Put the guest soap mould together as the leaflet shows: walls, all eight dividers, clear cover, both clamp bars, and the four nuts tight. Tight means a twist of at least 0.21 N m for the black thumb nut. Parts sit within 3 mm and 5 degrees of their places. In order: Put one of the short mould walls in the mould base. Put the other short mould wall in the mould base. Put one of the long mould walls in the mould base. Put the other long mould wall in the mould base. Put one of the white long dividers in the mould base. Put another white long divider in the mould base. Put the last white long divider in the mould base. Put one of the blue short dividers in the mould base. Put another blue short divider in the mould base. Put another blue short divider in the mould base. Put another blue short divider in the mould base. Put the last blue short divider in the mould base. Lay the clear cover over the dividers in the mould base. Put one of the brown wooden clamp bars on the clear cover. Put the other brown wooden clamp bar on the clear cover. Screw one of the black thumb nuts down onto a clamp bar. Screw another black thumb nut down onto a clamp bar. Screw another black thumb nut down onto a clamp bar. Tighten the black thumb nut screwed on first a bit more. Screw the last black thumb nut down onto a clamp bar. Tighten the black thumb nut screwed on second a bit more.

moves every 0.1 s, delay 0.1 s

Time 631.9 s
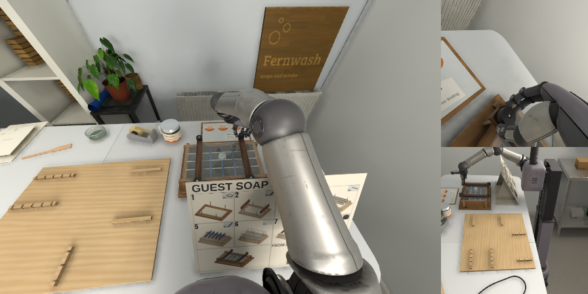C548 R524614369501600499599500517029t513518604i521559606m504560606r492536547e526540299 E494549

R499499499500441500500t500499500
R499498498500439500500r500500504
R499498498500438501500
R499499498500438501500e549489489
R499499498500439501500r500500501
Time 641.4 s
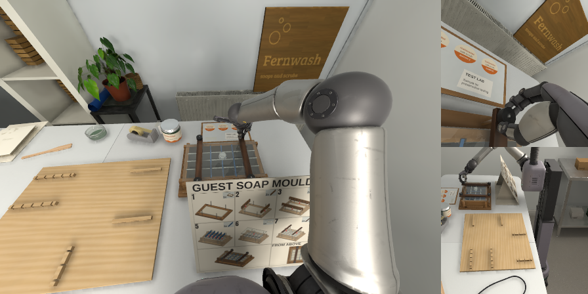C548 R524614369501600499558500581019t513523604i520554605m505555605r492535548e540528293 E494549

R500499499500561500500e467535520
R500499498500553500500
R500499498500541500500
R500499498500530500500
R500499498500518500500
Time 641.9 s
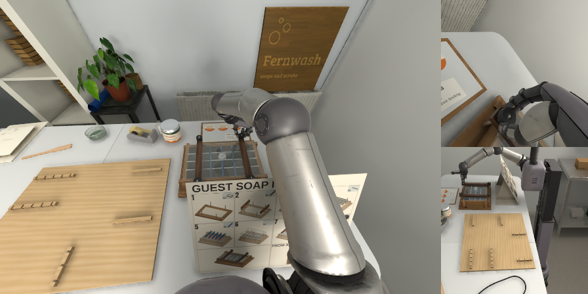C548 R524614369500600500600500508019t511523604i521553605m506555605r492536547e527542300 E494549

Rt506529488r500501499
hold
hold
hold
Rt504524491i498489496m499489495
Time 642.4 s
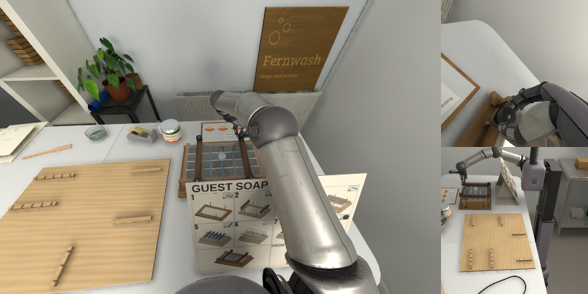C548 R524614369500600500600500493019t513523604i521554605m506555605r492536547e526547302 E494549

Rt501510498i499496499m499496499
R500499499500494500500t500499500i500501500m500501500
R500499499500486500500t500498500i500502500m500502500
R499499499500475500500t500497500i500503500m501503500
R499499499500465500500t500497500i500504500m501504500
R500498499500454500500t500494500i500507500m500507500r500498504e516465483
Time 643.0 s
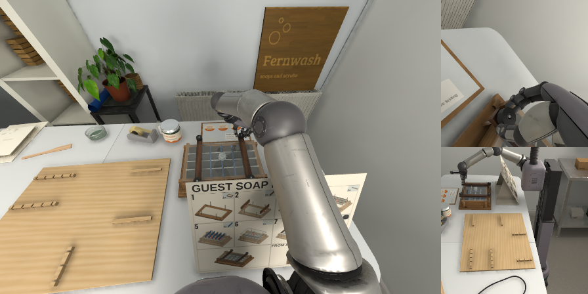C548 R524614369500600500599500511025t513519604i521556605m506557605r492536547e527543301 E494549

R500498499500446500500t500495500i499506500r500499504
R499498498500441500500t500497500r500500505
R499499498500439500500i499502500r500499505
R499499498500439500500e541481485
R499500499500439501500t500501500r500499503
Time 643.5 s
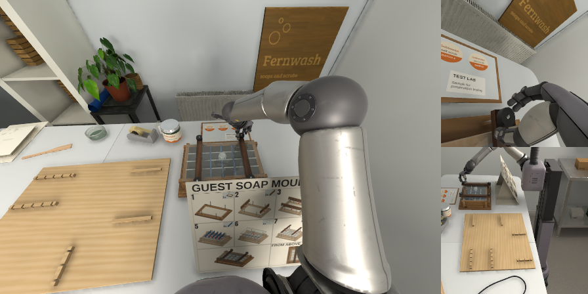C548 R524614369501600499560500580037t512514604i520563605m506564605r492535553e537530294 E494549

R499500499500440501500
R499499499500441501500r500500501
R499499499501449501500
R500499500501460500500
R500499500501476500500
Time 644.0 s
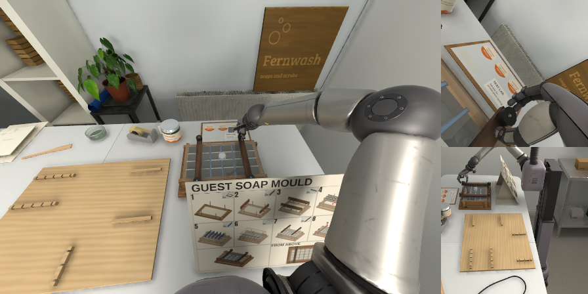C548 R523614369500600500480500598036t513515604i520563605m506564605r492534555e561531291 E494549

R500499500500488500500
hold
hold
hold
Rt500503500i500497500m500497500
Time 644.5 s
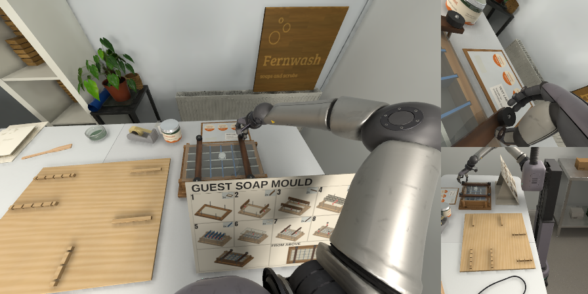C548 R523614369500600500464500593036t513515604i520563605m506564605r492534555e570538291 E494549

Rt500505500i500495500m500496500
Rm500496500
Rt500504500i500495500m500496500
Rt500504500i500495500m500496500
Rt500504500i500495500m500496500
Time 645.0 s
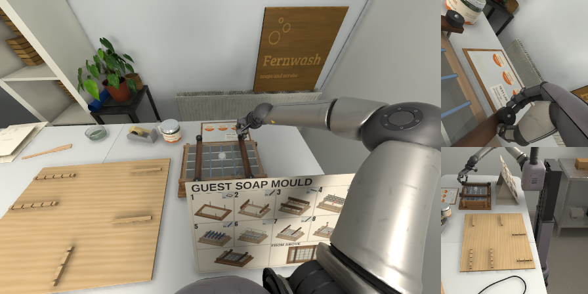C548 R524614369500600500465500594027t513520604i520558605m506559605r492534555e570538291 E494549

Rt500504500i500500499m500496500
Rt500500499i500498500m499500500
Rt501510497i499493498m499496498
Rt502521493i498487497m499491496r500500497
Rt502526490i498485495m500488495
Ri498485495
Rt503526490r500500498
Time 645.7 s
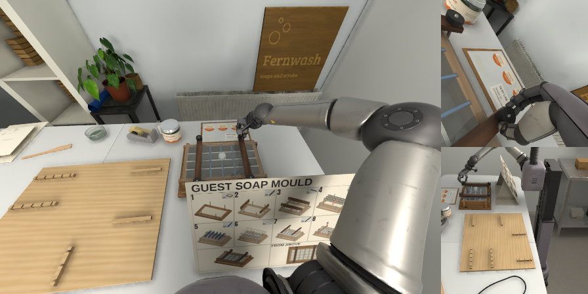C548 R524614369500600500465500594019t513524604i520556605m505555604r492534553e570538291 E494549

Ri498485495r500500498
R498499499500501500500t503525490r500500498
R498499499500507500500r500500498
R498499499500515500500e477482499
R498499499500526500500m499489496r500500498
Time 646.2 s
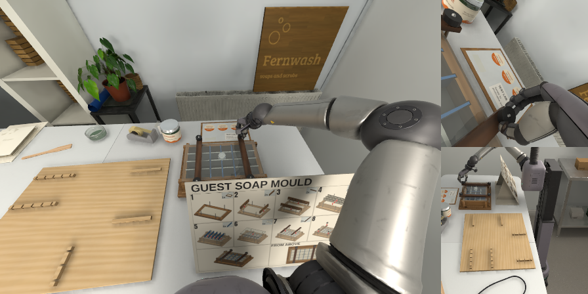C548 R523614369500600500469500595019t512524604i521555605m506555604r492534550e569537291 E494549

R499499499500536499500
R499499499500549499500t506528488i497484494m499487495r500501498
R500499500500559499500e434486503
R500499500501566500500
R500499500501568500500r499501499
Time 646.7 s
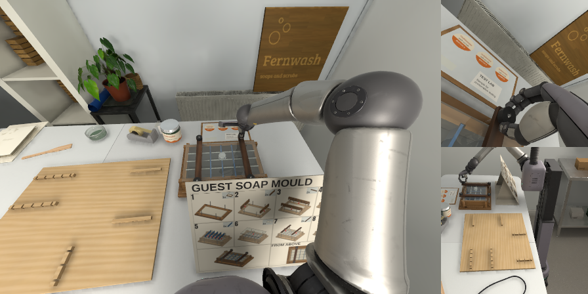C548 R524614369500600499522501598018t511524604i520555605m505555604r492535548e549527291 E494549

R500499500501568499500
R500499500500567500500
R499499499500561500500e468537520
R500499499500553500500
R500499499500542500500
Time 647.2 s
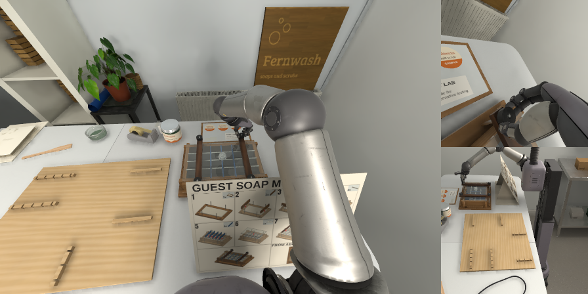C548 R524614369500600500593500536018t511523604i520555605m504554604r491536547e530536298 E494549

R500499499500531500500
R500499499500519500500
hold
Rt507529488m500489495
hold
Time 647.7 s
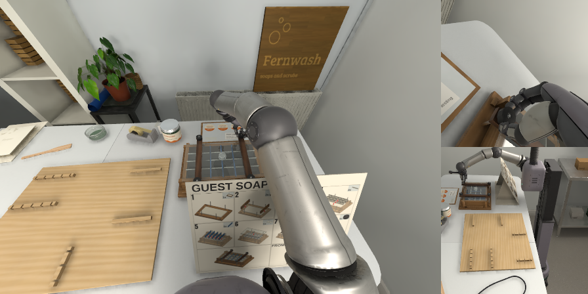C548 R524614369501600500600499493018t511524604i520555605m504554605r491536547e525547302 E494549

hold
Rt504517495i499491498m500494498
Rt500502500i500499500m500499500
R500499499500494500500t499499500i500501500m500501500
R500499499500486500500t500498500i500502500m500503500
R499500499500475500500t500497500i500504500m500504500
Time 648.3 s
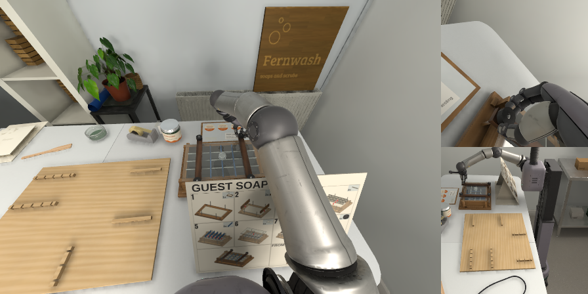C548 R524614369501600500600499496022t511521604i520556606m504555605r491536547e525546302 E494549

R499500499500465500500t500493500i500507500m500508500r500499502e510470487
R499499499500454500500t501492500m500508500r500499504
R499498499500446500500t501495500m501505500r500500505
R499498498500441501500t501499500r501499505e529466481
R499499498499439501500r501499504
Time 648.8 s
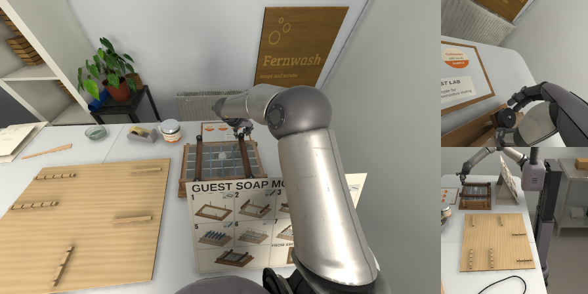C548 R524614370501600500589499546037t512514604i520563606m505564605r491535550e531534297 E494549

R500499498500439500500r500499504
R499499499500439500500
R499499499500439501500
R498500499500440501500
R500499499500449501500e571531500
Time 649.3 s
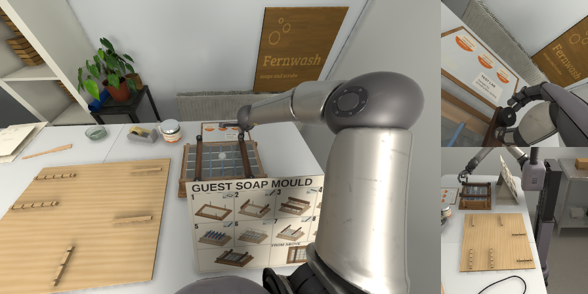C548 R523614369501600499510501600036t512515604i520564606m505564605r491534555e549527291 E494549

R501499500501460500500
R501498500501476500500
hold
R498499499
hold
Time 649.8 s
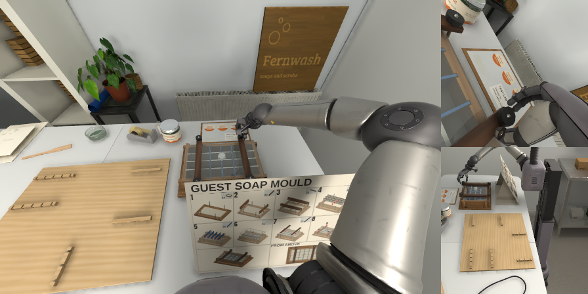C548 R523614369501600501465500593036t512515604i520564606m505564605r491534555e570537291 E494549

hold
Rt500504500i500495500m500496500
R500500499t500505500i500494500
Rm500496500
R499500499t500504500i500494500m500496500
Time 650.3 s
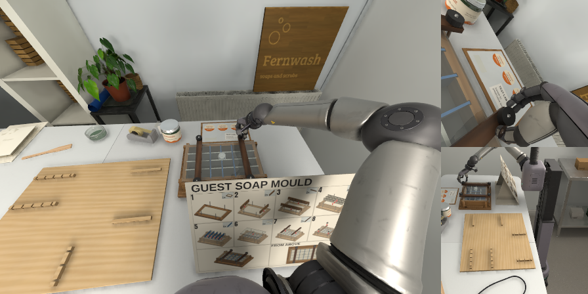C548 R524614369501600501465500594029t512518604i520559606m505561605r491534555e570538291 E494549

Rt500504500i500494500m500496500
Rt500504500i500494500m500496500
Rt500502500i499499499m500496500
Rt500499500i499500499m500495500
Rt501511497i498492497m500496498r500500499
Rt502522493i498486496m499492496r500500497
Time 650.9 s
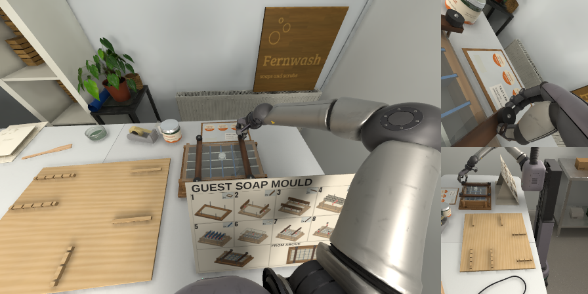C548 R524614369501600501465500594023t512521605i520556606m505556605r491534555e570538291 E494549

Rt503530488i498482494m499488494
Rt502522493i498487497m499491497
Rr500500498
Rr500500498
R500499499500501500500t502522492i498486495m500491496r500500498
R500500499500507500500t502521493i498487495r500500498
